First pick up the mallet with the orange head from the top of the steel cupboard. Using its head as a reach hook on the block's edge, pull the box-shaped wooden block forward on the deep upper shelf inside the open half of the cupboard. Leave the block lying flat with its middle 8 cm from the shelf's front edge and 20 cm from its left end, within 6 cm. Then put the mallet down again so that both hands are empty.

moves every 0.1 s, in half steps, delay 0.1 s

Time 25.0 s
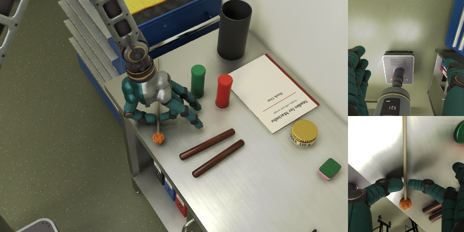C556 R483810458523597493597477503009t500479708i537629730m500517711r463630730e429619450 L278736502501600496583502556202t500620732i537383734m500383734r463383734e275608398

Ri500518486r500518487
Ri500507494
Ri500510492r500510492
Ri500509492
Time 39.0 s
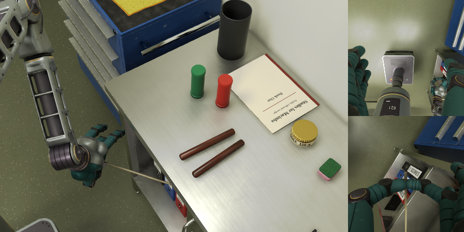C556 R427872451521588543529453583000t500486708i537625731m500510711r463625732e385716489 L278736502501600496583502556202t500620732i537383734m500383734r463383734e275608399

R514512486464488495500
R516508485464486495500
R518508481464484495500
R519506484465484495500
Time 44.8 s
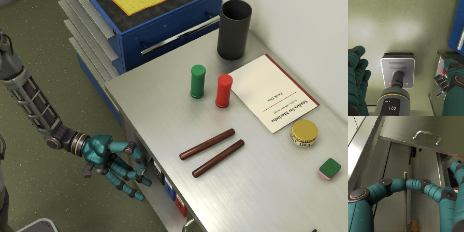C556 R471856436594514468480597484000t500486708i537624732m500511711r463624732e353745485 L278761502501600496583502556202t500620732i537383734m500383734r463383734e275634399

R501496498501500498500e496510505 L501542496e502548507
Re494510504 L501540496e502548507
R499496497e495510502 L499538497e500548506
Re497510503 L499538497e500548506
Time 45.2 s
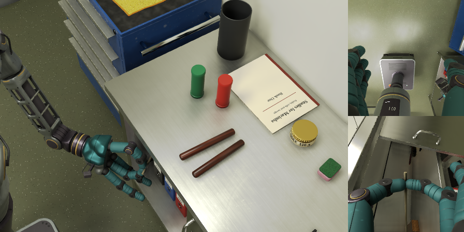C556 R471855436594514468481597484000t500486708i537624732m500511711r463624732e352746486 L278772502501600496583502556202t500620732i537383734m500383734r463383734e275643399

Re497510503 L499536497e500546504
Re497512501 L500534496e500544504
R501498498e497512501 L500530496e499544504
Re497512501 L499528497e499544504
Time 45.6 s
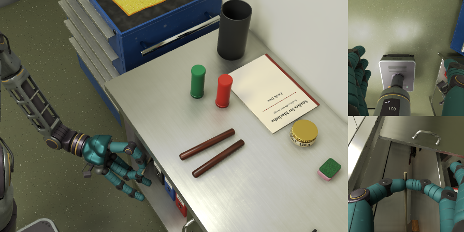C556 R471856436594514468480597484000t500486708i537624732m500511711r463624732e350746487 L278781502501600496583502556202t500620732i537383734m500383734r463383734e275652399

Re497510501 L499526497e500542504
Re498508499 L499522497e500536504
Re498508499 L499518497e500530506
Re500510500 L501514498e500524506
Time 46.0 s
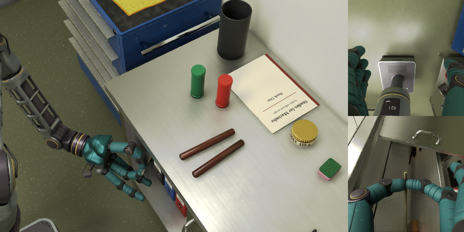C556 R471856436594514468480597484000t500486708i537624732m500511711r463624732e350747487 L278787502501600496583502556202t500620732i537383734m500383734r463383734e275659399

L501512496e500520506
L500508496e500516506
R499498497 L499504497e500512506
Le500510506
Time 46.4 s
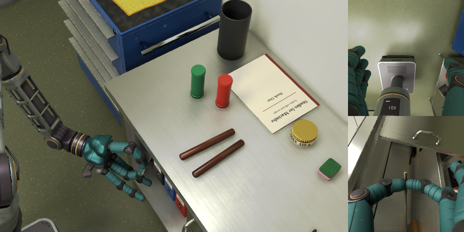C556 R471856436594513468481597484000t500486708i537624732m500511711r463624732e349747487 L278790502501600496583502556202t500620732i537383734m500383734r463383734e275663399

hold
hold
R502496501
R521496508499500497500
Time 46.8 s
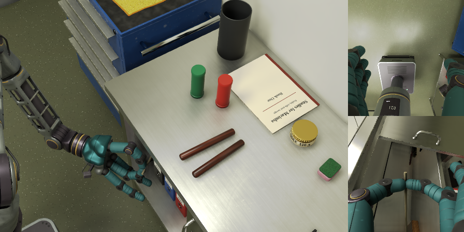C556 R471856436594513468481597484000t500486708i537624732m500511711r463624732e349747487 L278791502501600496583502556202t500620732i537383734m500383734r463383734e275663399

R542496518497498497500
R570496529496494494500
R590494539496492494500
R597492544494490493500
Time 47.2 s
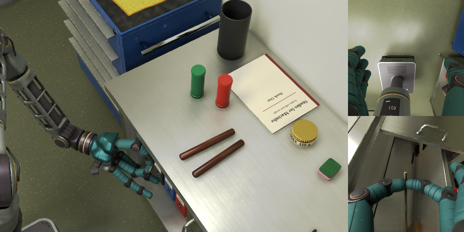C556 R477855439594511468483597482000t500486708i537624732m500511711r463624732e353751488 L278791502501600496583502556202t500620732i537383734m500383734r463383734e275663399

R595492543492488493500
R595490538493484491500
R599488533493482491500
R600488530493480491500
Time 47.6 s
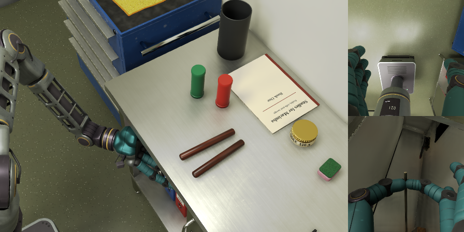C556 R501854450597501474492596474000t500486708i537624732m500511711r463624732e363762489 L278791502501600496583502556202t500620732i537383734m500383734r463383734e275663399

R598490525493480491500
R580492516493482491500
R557494509494484493500
R526494504
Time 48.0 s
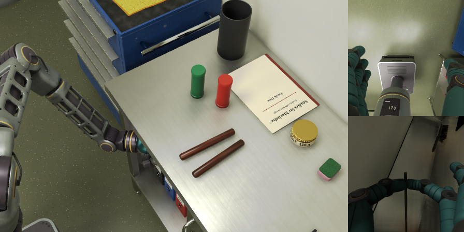C556 R522852456598492485503595468000t500486708i537624732m500511711r463624732e371776488 L278791502501600496583501556202t500620732i537383734m500383734r463383734e275663398

hold
R498496499
hold
hold
